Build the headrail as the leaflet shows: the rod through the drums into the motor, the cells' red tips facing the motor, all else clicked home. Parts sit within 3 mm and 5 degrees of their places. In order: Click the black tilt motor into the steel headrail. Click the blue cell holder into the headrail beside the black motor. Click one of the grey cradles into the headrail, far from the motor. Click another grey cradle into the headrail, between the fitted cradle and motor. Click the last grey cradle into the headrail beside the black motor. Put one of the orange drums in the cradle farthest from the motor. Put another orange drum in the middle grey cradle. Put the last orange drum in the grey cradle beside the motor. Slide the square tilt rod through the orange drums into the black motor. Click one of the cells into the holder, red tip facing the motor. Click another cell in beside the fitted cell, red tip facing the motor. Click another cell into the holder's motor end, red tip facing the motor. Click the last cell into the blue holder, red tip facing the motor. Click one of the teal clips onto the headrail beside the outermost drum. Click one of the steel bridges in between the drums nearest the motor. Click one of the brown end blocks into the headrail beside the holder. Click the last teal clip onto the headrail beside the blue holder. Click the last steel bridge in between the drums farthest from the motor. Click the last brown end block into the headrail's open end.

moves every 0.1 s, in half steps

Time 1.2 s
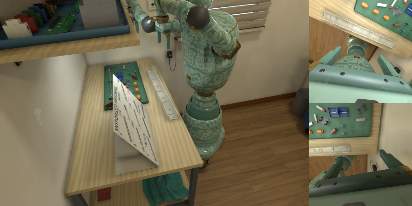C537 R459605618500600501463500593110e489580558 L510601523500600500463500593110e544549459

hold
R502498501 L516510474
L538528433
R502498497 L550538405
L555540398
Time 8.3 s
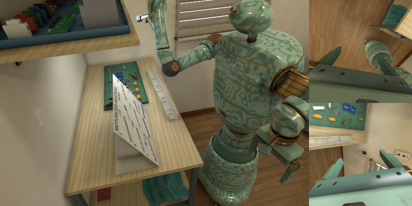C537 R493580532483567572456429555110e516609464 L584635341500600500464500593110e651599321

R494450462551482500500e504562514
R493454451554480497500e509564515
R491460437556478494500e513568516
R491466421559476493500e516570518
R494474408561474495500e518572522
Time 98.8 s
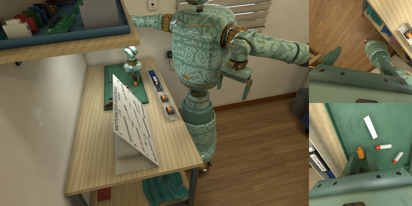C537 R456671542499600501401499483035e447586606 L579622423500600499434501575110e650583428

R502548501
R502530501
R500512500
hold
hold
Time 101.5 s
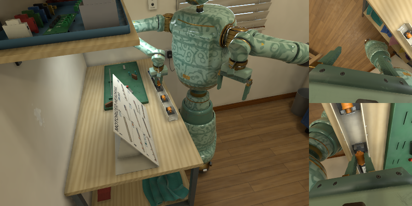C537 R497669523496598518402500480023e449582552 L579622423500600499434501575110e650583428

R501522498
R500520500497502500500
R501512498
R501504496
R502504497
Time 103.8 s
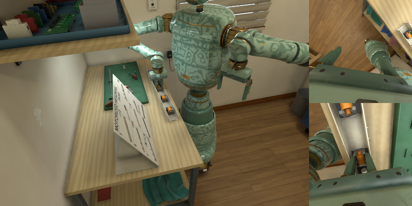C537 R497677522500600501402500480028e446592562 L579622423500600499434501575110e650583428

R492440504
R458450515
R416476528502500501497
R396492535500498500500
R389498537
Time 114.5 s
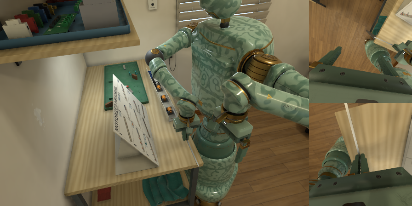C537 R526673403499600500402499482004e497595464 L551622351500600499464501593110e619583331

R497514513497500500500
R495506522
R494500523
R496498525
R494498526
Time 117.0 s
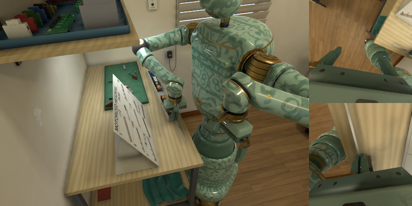C537 R517675442499600499402499482004e478591494 L551622351500600499464501593110e619583332

R494498523
R489500545
R488500554
R487500551
R492500532
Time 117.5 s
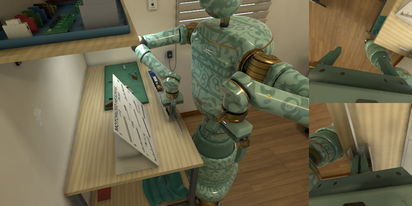C537 R514675453499600499402499482004e476590504 L551622351500600499464501593110e619583332

R497500513503500500514
R499500504502500501512
hold
hold
R502500494
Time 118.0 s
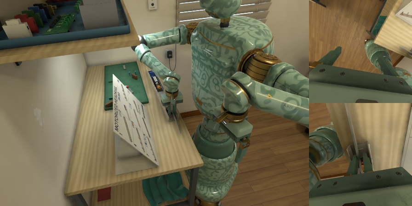C537 R514676454499600499402498482016e475590506 L551622351500600499464501593110e619583332

R510500462
R518500430
R520502414
R520502411
R521502412500498500500
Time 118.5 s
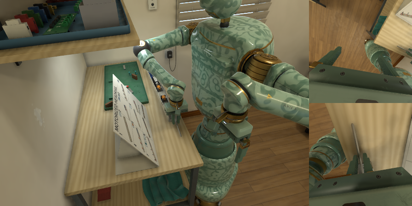C537 R518676434499600500402499482016e480592489 L551622351500600499464501593110e619583332

R520500417
R516500431
R512500453
R506500477
hold
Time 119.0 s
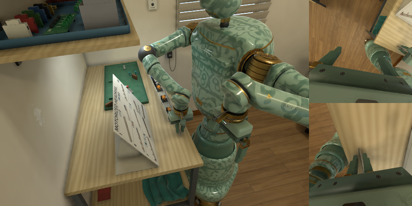C537 R521676420499600500402499481016e487594476 L551622351500600499464501593110e619583332

hold
R500498500500500500500
hold
hold
R499500504
R499500507500500500484
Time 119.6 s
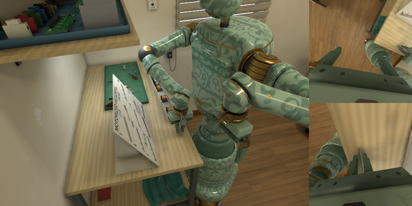C537 R521676420499600500402499481016e487594476 L551622351500600499464501593110e619583332

R499500507
hold
R500500500
R499500504
R494498526
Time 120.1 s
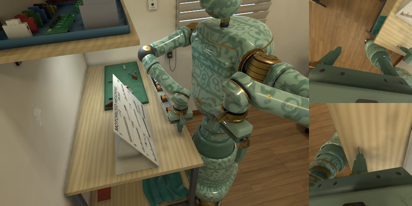C537 R521677421499600500402499481000e487594477 L551622351500600499464501593110e619583332

R489498550
R486498556
R489498550
R492500539500500500500
R493502531
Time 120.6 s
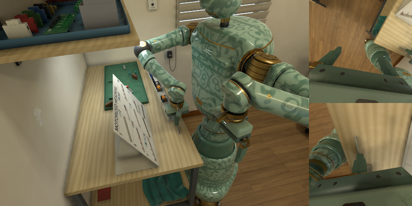C537 R518676434499600500402498481000e481592487 L551622351500600499464501593110e619583332

R494502526
R494502523
R498502516
hold
hold
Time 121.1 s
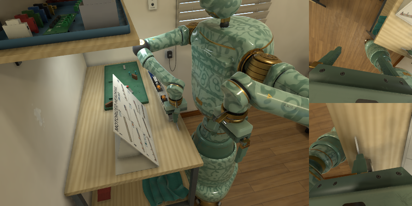C537 R517676438499600500402499481000e479591491 L551622351500600499464501593110e619583332

hold
R495504519e492508519
R490504538
R488504547
R489506545
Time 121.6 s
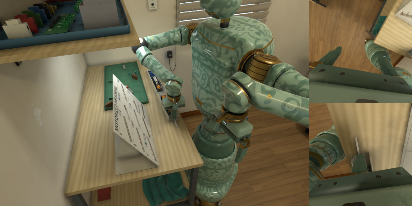C537 R515675446499600499402498481000e477591497 L551622351500600499464501593110e619583332

R493510538
R495512529
R494514526
R494516526
R493518528
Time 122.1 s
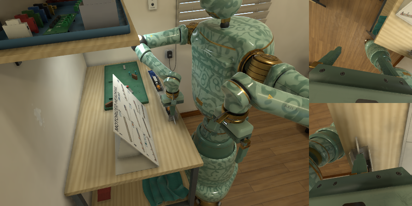C537 R514674451499600499402498481000e476589503 L552622351500600499464501593110e619583331

R494518526
R495518519
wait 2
R497516508
R498512506
R498510506
R499506504
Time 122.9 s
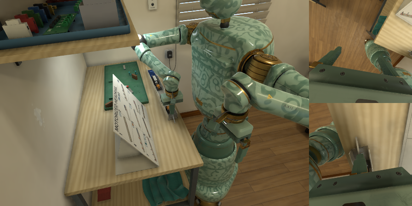C537 R514674453499600499402499481000e475589505 L551622351500600499464501593110e619583331

R500502503
R500500503
R502498501
R502496501
R502496501
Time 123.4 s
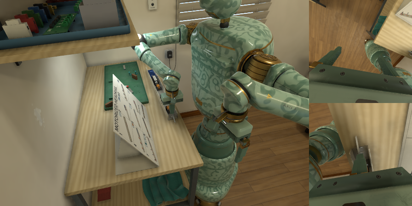C537 R514673453499600500402499481000e475588505 L551622351500600499464501593110e619583332

R502496501
R502496501
R502496501
R502496501
hold
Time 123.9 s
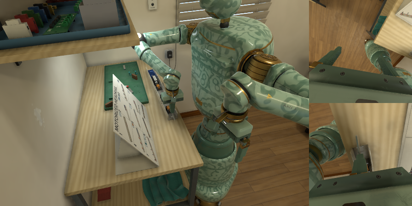C537 R515672454499600500402499481000e475587505 L551622351500600499464501593110e619583332

R500498500
R500496500
R500494500
R500494500
R500492500
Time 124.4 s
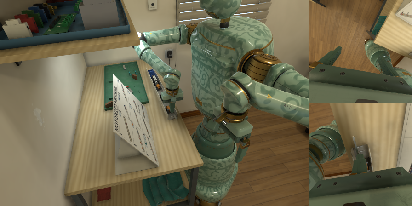C537 R514670454499600500402499481000e475586505 L551622351500600499464501593110e619583331

R500490500
hold
hold
R500498503
hold
R499498504500500500514
